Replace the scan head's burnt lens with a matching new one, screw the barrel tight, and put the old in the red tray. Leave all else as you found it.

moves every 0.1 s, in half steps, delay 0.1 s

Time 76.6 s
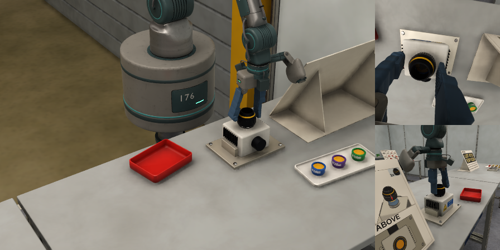C533 R547748637500600500592500540068e515607684

R504498499500526500500
R502496495500532500500
R501498491500536500500
R501498491498536501500
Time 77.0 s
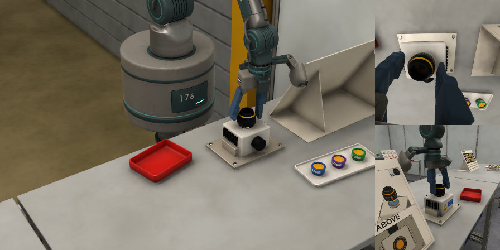C533 R548748636500600501598500519068e515608683

R501498491498536501500
R501498491500536500500
R499498492499534498500
R497498492499534498500
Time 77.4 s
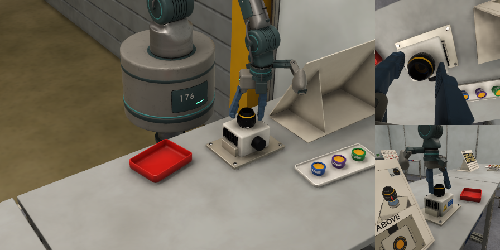C533 R549749634500600500600500495068e516609682

R497498492500536500500
R497498491500536500500
R497498491498536501500
R496496493498536501500
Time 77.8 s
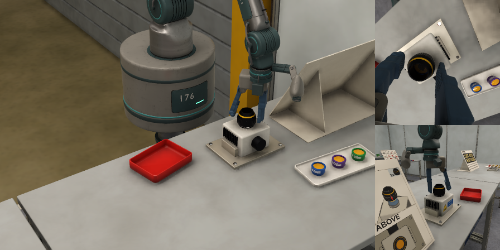C533 R549749632500600500595500468068e516609681

R494496494500534500500
R491498492500534500500
R493498492500536500500
R494498494500536500500
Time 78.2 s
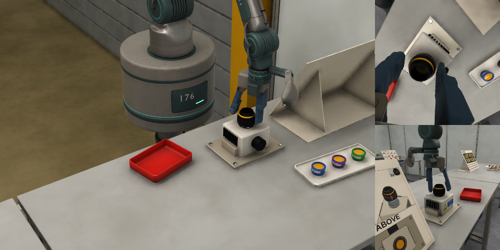C533 R547749630500600500582500443068e515610680

R492498494498534501500
R492498494498534501500
R492498494500536500500
R490498495500536500500
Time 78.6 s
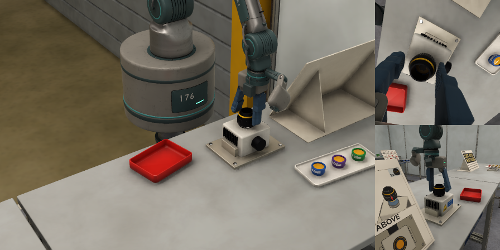C533 R546749628500600500564500423068e514610679

R489498498500536500500
R489498498500534500500
R490498497500534500500
R491498499500536500500
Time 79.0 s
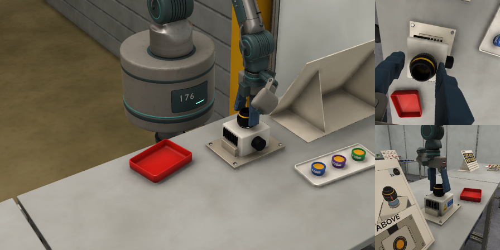C533 R544749627500600500538500407068e513610678

R489498499498536501500
R487498500498534501500
R487498500500534500500
R488498502500536500500
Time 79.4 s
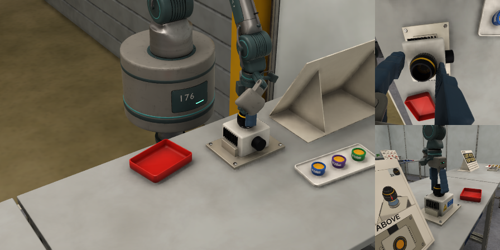C533 R542749627500600500514500401068e512610678

R490498501500536500500
R491498503500536500500
R489498504500536500500
R489498504500534500500
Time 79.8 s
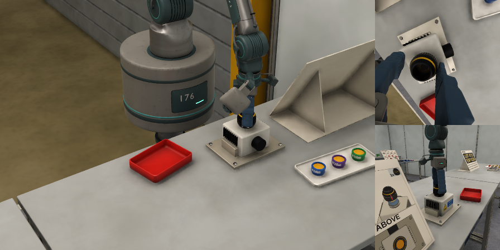C533 R539749627500600500483500401068e511609678

R489498504500534500500
R489498506500536500500
R489498506500536500500
R489498506501534502500
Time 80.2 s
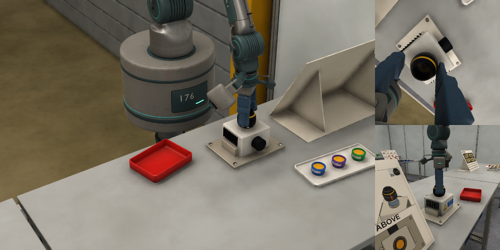C533 R537749627500600500460500408068e510609679

R492498507501534502500
R492498509500536500500
R492500509500536500500
R493500511500534500497
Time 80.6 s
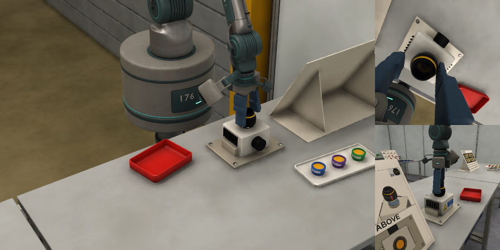C533 R536749628500600500437500423068e509608679

R497498510500528500500
R499496509500520500491
R501496508
R503496508500502500500
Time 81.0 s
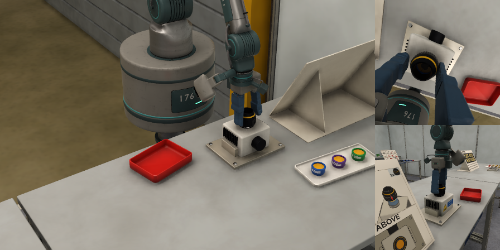C533 R535750630500600500421500438059e509608680

hold
hold
R504496505500498500460
R504496505500498500460
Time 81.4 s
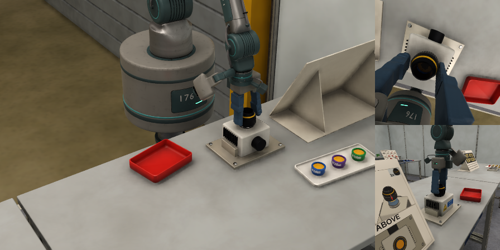C533 R534750630500600500421500439059e509608680

R504496505500500500490
R504496505500500500490
R504496505500498500490
hold
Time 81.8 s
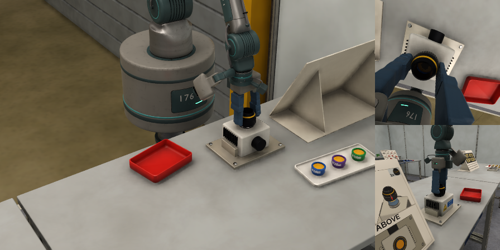C533 R535750630500600500421500439054e509608680

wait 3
R506494504500492500500
R507492502500482500500
R509492501500472500500
R511492501500466500500
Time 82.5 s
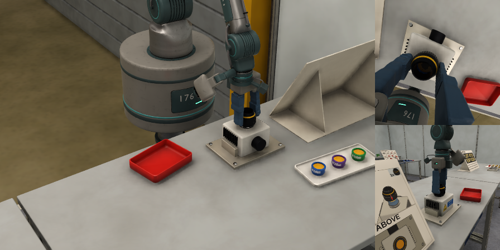C533 R535750630500600500424500435054e509608680

R513492500500464500500
R513492500500462500500
R513492502500462500500
R513492502500462500500
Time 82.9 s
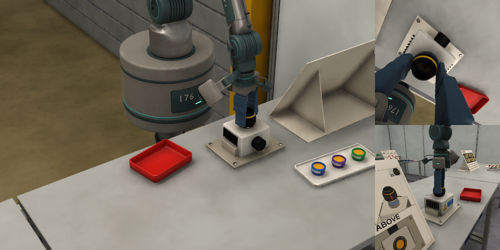C533 R536750628500600500444500417054e510608679

R513492502500462500500
R516490503500464500500
R516490503500464500500
R516490505500464500500
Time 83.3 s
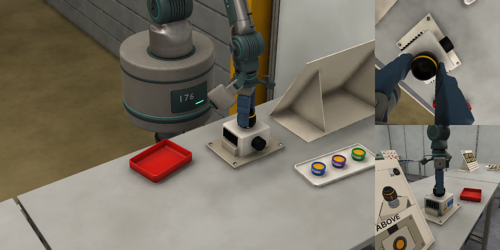C533 R538750627500600500469500405054e511609679

R516490505500464500500
R517490507500464500500
R517490507500464500500
R518488509500464500500
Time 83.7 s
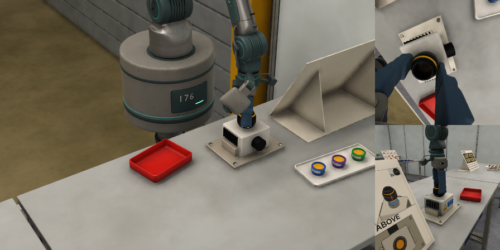C533 R539750627500600500496500400054e512609679

R518488509500464500500
R516488509499464498500
R517488511501466497500
R517488511501466497500
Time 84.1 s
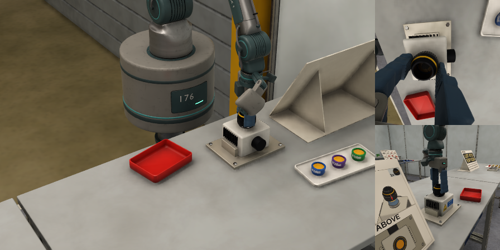C533 R541749627499600499524500403054e513610679

R517488513501464497500
R515486514502464499500
R515486514502466499500
R516486516502466499500
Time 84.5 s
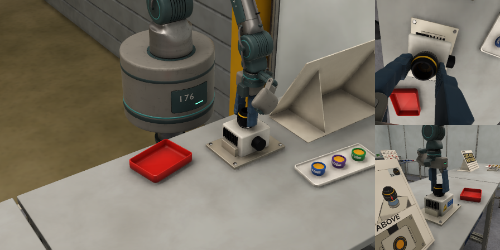C533 R543749627499600499550500413054e513610679

R514486516502466499500
R514486516502466499500
R514486516502466499500
R513486519502466499500
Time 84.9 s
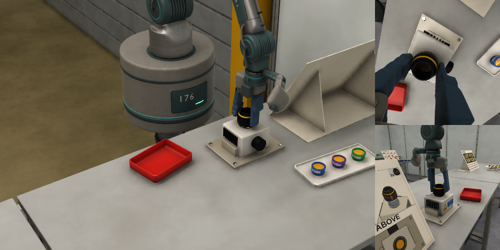C533 R545749628500600499572500430054e514610680

R513486519502468499500
R513486519502468499500
R511484520502466499500
R511484520502466499500
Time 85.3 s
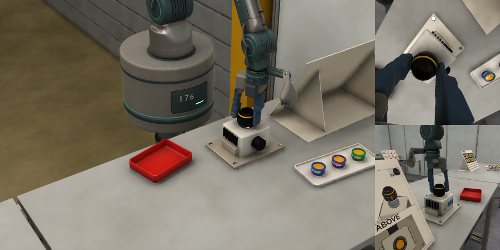C533 R546749630500600499588499452054e515609681

R509484520503466501500
R509484520503466501500
R507484521503466501500
R507484521503466501500
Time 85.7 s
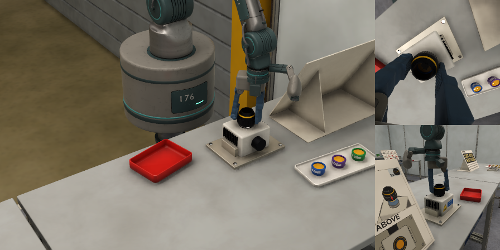C533 R547749632501600499598499478054e515609682

R505484521503466503500
R505484521503466503500
R505484521503466501500
R503484520503466501500
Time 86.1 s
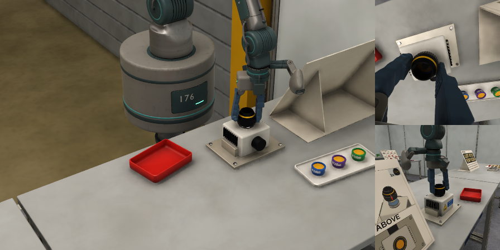C533 R547749634501600499600499509054e515608683

R503484520501466504500
R503484520501468504500
R502484518501474504500
R502484518501480504500
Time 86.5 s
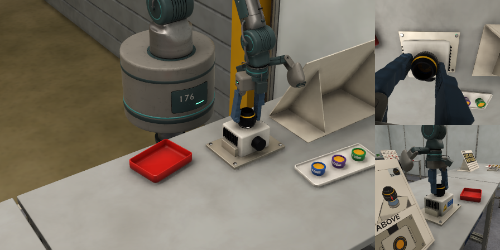C533 R547749635501600500595499531054e514607684

hold
R505484513501498502500
hold
hold
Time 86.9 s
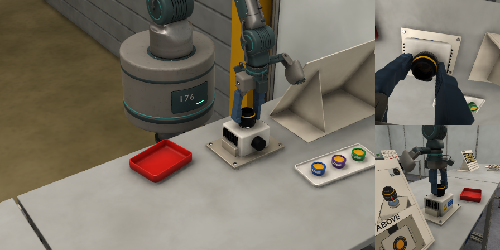C533 R547749636501600500591499540054e514607684

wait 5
R505488513
R505492513499502504514
hold
hold
R503492509
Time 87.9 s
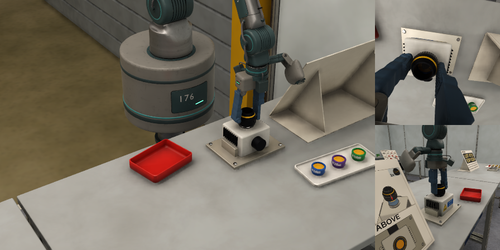C533 R547749637501600500592499540056e514607684

hold
R501500496500508500500
R503500497500516500500
R503498497500524500500
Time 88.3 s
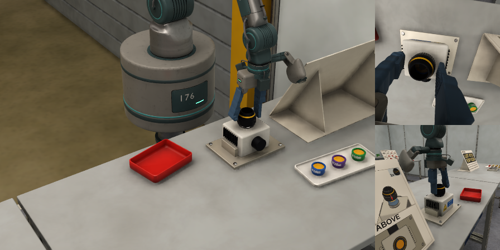C533 R548748638500600500593500538068e515607684

R502498495500532500500
R501498491500536500500
R501498491500536500500
R501498491499536498500
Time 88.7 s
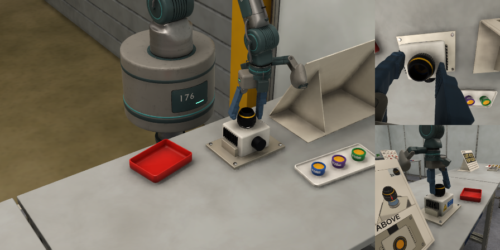C533 R548749636500600500599500516068e516608683

R499498492499536498500
R499498492500534500500
R499498492500534500500
R499498492498536501500
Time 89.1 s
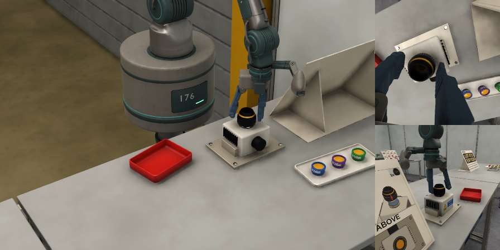C533 R549749634500600500599500488068e516609682

R497496492498536501500
R496496493500536500500
R493498492500536500500
R493498492500534500500
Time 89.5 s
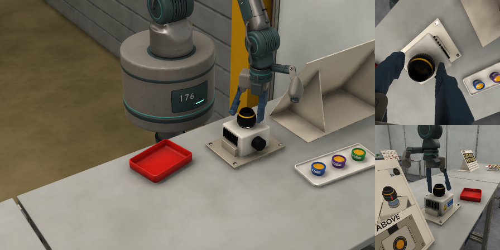C533 R548749632500600500592500461068e516609681

R493498492500534500500
R494498494500536500500
R494498494498536501500
R494498494498534501500
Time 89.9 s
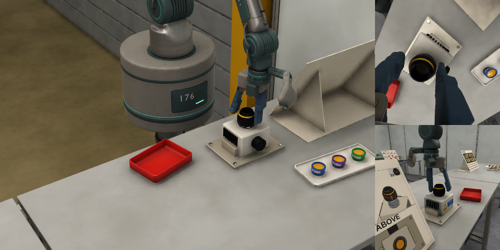C533 R547749630500600501578500438068e515610680

R492498494500534500500
R490498495500536500500
R490498495500536500500
R490498497500534500500
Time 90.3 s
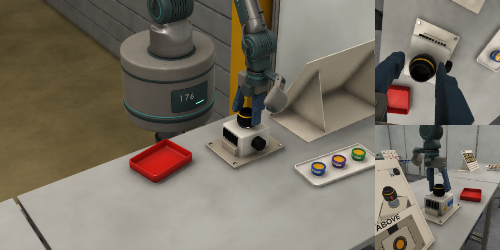C533 R546749628500600500558500419068e514610679

R490498497498534501500
R489498498498536501500
R489498499500536500500
R489498499500536500500
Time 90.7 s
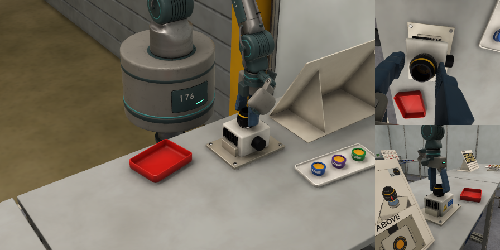C533 R544749627500600500534500406068e513610679

R489498499500536500500
R489498499500534500500
R487498500500534500500
R488498502500536500500
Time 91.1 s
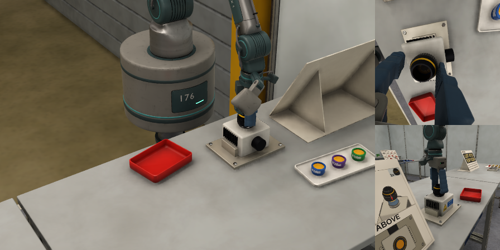C533 R541749627500600500507500400068e512610678

R489498504500536500500
R491498503500534500500
R489498504500534500500
R489498506501536502500
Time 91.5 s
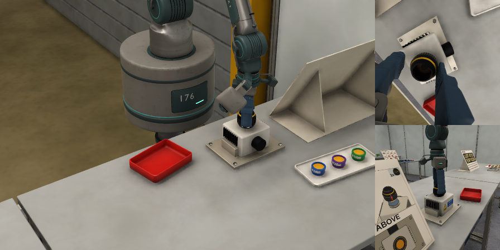C533 R539749627500600500480500402068e511609678

R489498506501536502500
R490498508500536500500
R490498508500536500500
R490498508500534500500
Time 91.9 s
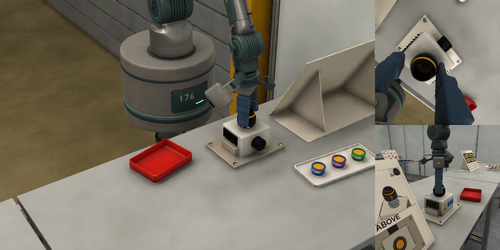C533 R537749627500600500454500411068e510609679

R491498510500534500500
R491498510500536500500
R493498511501534502497
R497498510501528502507
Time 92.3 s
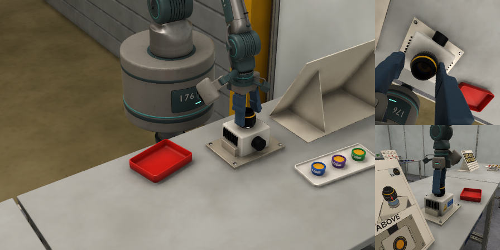C533 R535749629500600500431500427068e509608679

R501498508500520500490
R503498509500510500493
hold
R504498507500498500460
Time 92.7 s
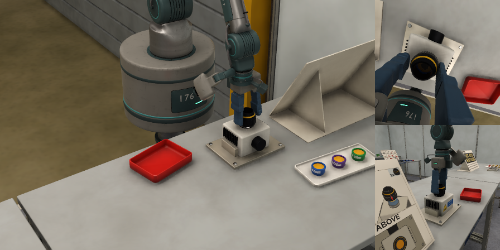C533 R535749630500600500420499439059e509608680

R504498507500498500460
R504498507500498500460
R504498507502498499460
R504498507502498499490
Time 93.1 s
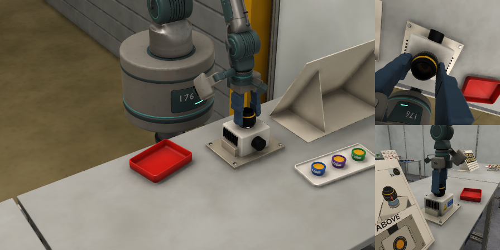C533 R535749630499600500421499439055e509608680

R504498507500500500490
R504498507500500500490
hold
hold
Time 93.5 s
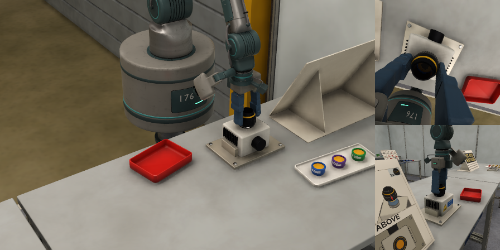C533 R535749630499600500420499440054e509608680

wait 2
R506496506500490500500
R508494504500480500500
R510492503500472500500
R511492502500466500500
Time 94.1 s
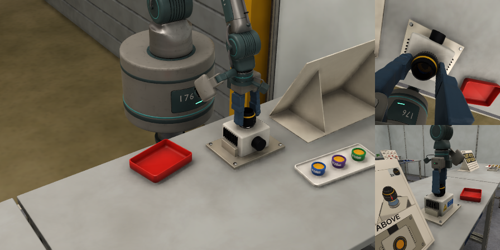C533 R535749629499600500426499433054e509608680

R511492502500462500500
R511492502500462500500
R514492504500462500500
R514492504500462500500
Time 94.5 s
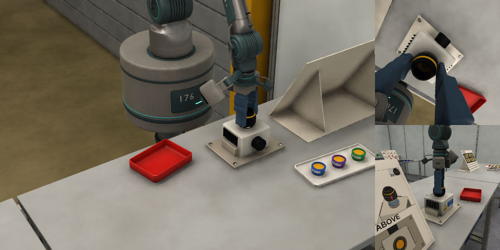C533 R536749628499600500447499415054e510608679

R514492504499464498500
R515492506501464497500
R515492506502462499500
R515490507502462499500
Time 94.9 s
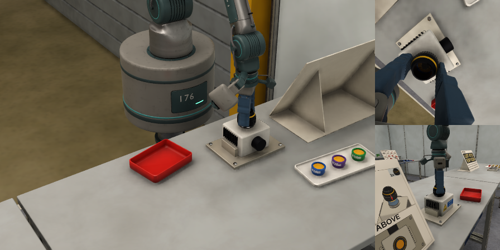C533 R538749627499600499475499403054e511609679

R515490507502464499500
R516490509501464497500
R516490509501464497500
R516488509502464499500
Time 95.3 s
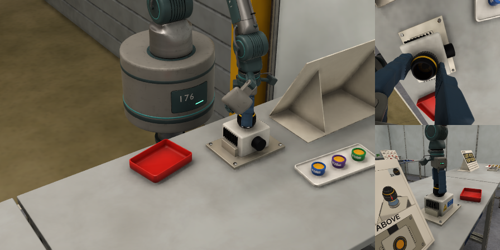C533 R540749627499600499499499400054e512609679

R515488512502464499500
R515488512502464499500
R515488512502464499500
R515488514502464499500
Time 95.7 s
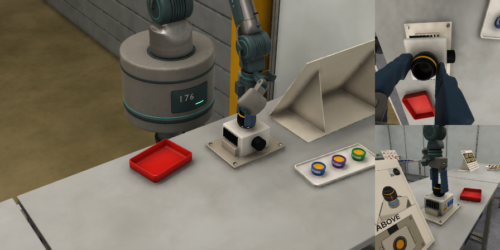C533 R542749627499600499527499404054e512609679

R515488514502466499500
R513488514502466499500
R514488516502466499500
R514488516502464499500
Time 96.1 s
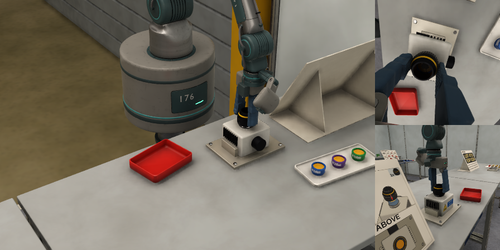C533 R543749628499600499552499415054e513609680

R512488517502464499500
R512486517502466499500
R510486518504466499500
R511486520504466499500
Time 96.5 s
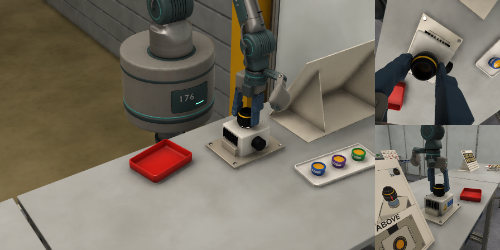C533 R545749629500600498574499433054e514609680

R511486520503466501500
R509486520503466501500
R509486520503466501500
R507486521504466501500
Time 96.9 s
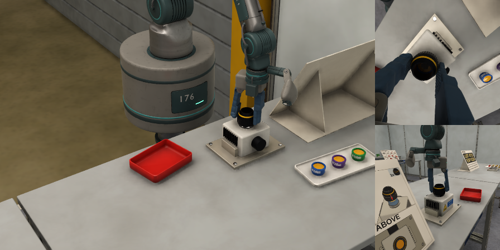C533 R546749630501600498591499459054e514609682

R507486521505466502500
R507486521503466503500
R505484521503466503500
R505484521503466503500
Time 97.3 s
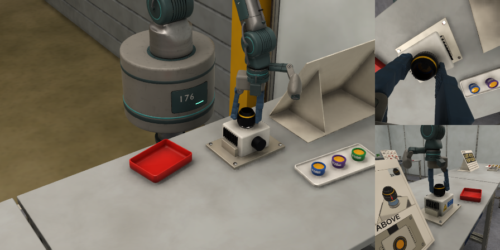C533 R547749632502600499599498485054e514608682

R505484520503466503500
R503484520501466504500
R503484520501466504500
R503484520501466504500
